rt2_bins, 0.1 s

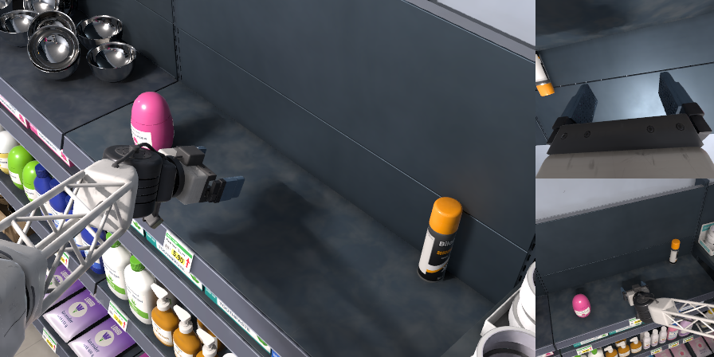R 612 322 134, 91 0 -42, 0 100 0, 94. Camera 43 -408 956, 51 54 -67, 74 -68 2

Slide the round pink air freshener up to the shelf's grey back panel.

0 122 146 128 128 128 128 0
